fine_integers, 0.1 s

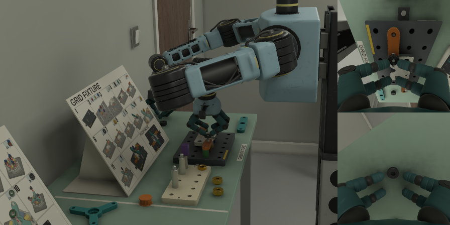R 542 -310 -4, 2 5 -100, -89 46 0, 31, tips 19 -24 109, 19 23 109, -19 23 109, -19 -23 109. L 279 36 69, -1 -19 -98, 100 -1 0, 11, tips 19 13 109, 19 -14 109, -19 -11 107, -19 11 107. Base. Camera 17 1439 596, 25 -92 -30, -97 -25 -5
54228,-31006,-377,-16146,26461,430,3082,1857,-2369,10943,1857,2333,10923,-1857,2342,10910,-1857,-2340,10930,27871,3632,6917,21310,21181,-2076,1120,1859,1321,10882,1857,-1419,10889,-1857,-1123,10729,-1857,1114,10724,0,0,0

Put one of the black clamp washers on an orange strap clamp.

54241,-31011,-372,-16143,26463,422,3043,1857,-2331,10876,1857,2290,10871,-1857,2323,10835,-1857,-2296,10878,27895,3692,5995,21308,21183,-2078,0,1859,1065,10736,1857,-1066,10687,-1857,-1148,10746,-1857,1139,10742,9,3,0
